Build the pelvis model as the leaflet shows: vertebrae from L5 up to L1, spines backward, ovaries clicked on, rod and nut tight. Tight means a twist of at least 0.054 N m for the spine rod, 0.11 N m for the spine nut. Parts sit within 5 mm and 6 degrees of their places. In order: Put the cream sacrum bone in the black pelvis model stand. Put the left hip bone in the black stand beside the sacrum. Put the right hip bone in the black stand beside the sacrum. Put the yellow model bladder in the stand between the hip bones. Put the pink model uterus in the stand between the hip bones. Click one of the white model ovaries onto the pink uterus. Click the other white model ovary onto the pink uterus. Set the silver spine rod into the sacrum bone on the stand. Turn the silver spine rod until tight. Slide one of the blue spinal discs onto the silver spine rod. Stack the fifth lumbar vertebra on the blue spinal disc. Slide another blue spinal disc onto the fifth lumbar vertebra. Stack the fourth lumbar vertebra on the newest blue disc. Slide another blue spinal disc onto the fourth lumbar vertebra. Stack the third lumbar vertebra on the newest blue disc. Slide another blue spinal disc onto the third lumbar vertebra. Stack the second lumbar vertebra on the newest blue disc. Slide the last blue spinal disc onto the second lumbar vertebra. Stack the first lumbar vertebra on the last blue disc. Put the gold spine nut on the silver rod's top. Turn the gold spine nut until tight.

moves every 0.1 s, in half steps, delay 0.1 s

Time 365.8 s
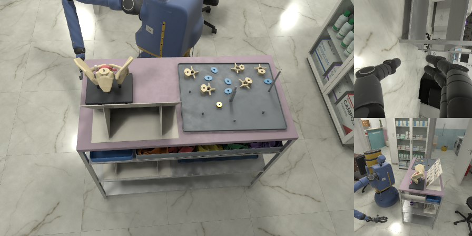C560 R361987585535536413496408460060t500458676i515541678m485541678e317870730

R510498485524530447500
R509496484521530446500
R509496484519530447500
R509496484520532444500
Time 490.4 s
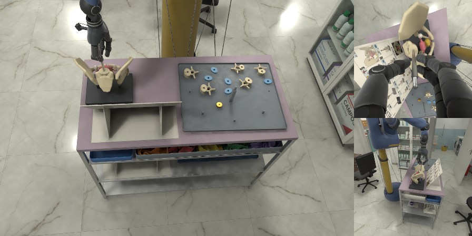C560 R435745467500600501509499600012t500483676i515516678m485517678e396606555

R502498508500404500500e509480491
R500498509500404500500e509480491
R500498509500404500500e510480493
R499498507499404498500e511480492
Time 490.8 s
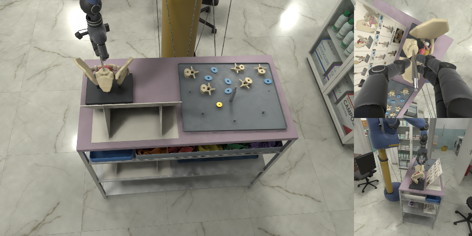C560 R435746468500600500440499580011t500483676i515516678m485517678e398601554

R498496505500404500500
R497496504500404500500e509480491
R497498504499404498500
R496498505499406498500
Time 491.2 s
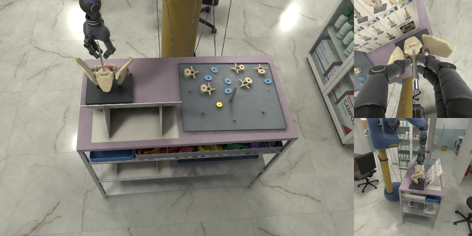C560 R434746469500600500402500521011t500483676i515516678m485517678e401595553

R496496505498416501500e511484487
R497496504498430501500t500502500i500498500m500498500
R498496501500456500500t500504500i500495500m500495500
hold
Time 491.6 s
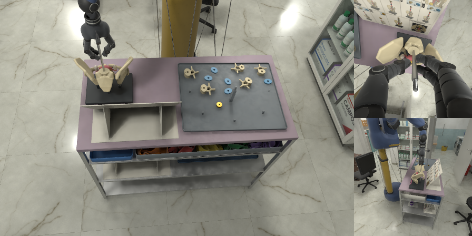C560 R433745470500600500404500470008t500484676i515515678m485515678e404591552

R503498501t500504500i500495500m500495500
Rt500504500i500499500m500495500
R504498503500500500500t500499500m500495500
Rt500501499i500497499m500499499
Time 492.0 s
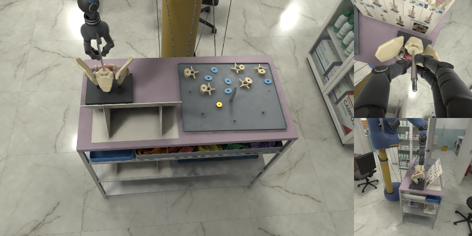C560 R433745470500600500405500469001t500487677i515513679m485509678e404591552

R501498502t500509496i500490496m500494497
Rt500515493i500486494m500491495
Rt500510496i500491496m500495498
R501496502500502500500t500507497i500492497m500499500
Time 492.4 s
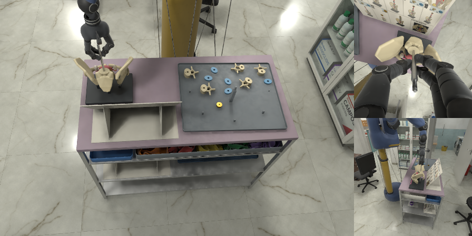C560 R433746470500600500405500469000t500489675i515512678m485503675e404591551

R503496501500522500500
R505498502500548500500i500491497e488522499
R507498501500572500500t500509496m500499499
R509496500500586500500t500511495i500489495m500497498
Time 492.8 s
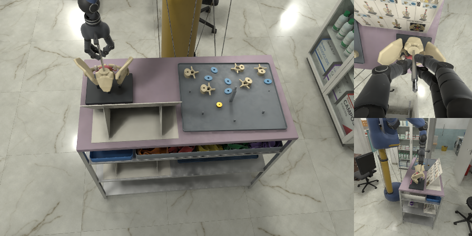C560 R433746469500600500400500501000t500489675i515512678m485504676e402593553

R508496498500594500500t500513494i500487494m500495497e487532500
R508496498500596500500t500514493i500485493m500494497e485536501
R507496496500596500500t500516492i500483493m500493497e486532499
R507496496500594500500t500517491i500482492m500493496e488530495
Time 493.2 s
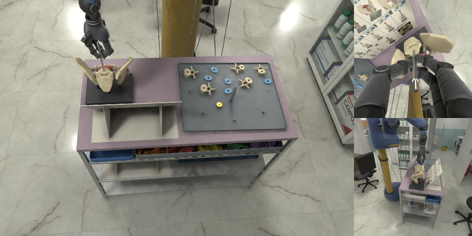C560 R434746468500600500425500566000t500491675i515512678m485502674e399599554

R505496497501594502500m500493497e488530495
R504496495501596502500t500516492i500481492
R504496495500600500500
R504496495500598500500e489532497
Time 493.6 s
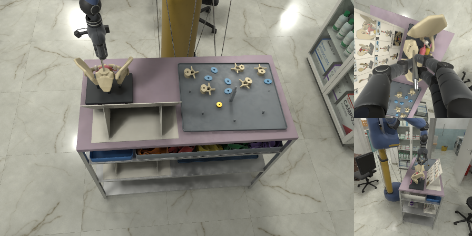C560 R434746467500600500488500599000t500491675i515512678m485502674e397604555

R502496495500598500500
R502496495500598500500
R502496495500600500500e491530496
R502496495500600500500
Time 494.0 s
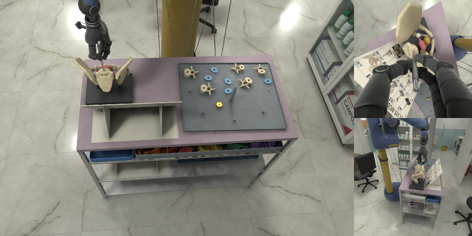C560 R434746466500600501550499586000t500490675i515512678m485502674e395608555

R500496496500598500500e490530498
R498498496500600500500
R499496498498600501500e492528502
R499496498499600503500
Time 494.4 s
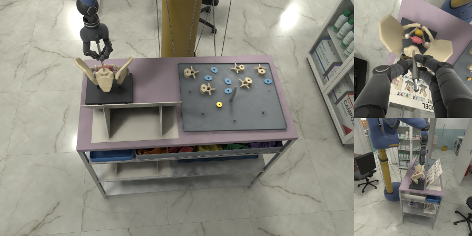C560 R432746466500600500598500520000t500490675i515512678m485502674e393615558

R497498499500598500500e493528499
R498498501500598500500
R498498501500600500500e492530502
R499498503500602500500
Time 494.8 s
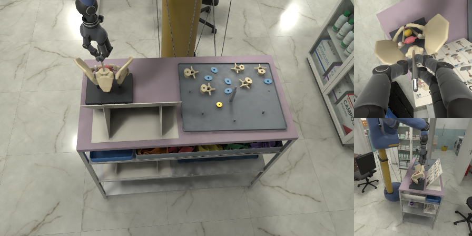C560 R431746467500600500590500457000t500490675i515511678m485501674e392618559

R501498502500600500500
R501498502498598501500e495524503
R501496502499596503500
R502496504501596502500e494526501
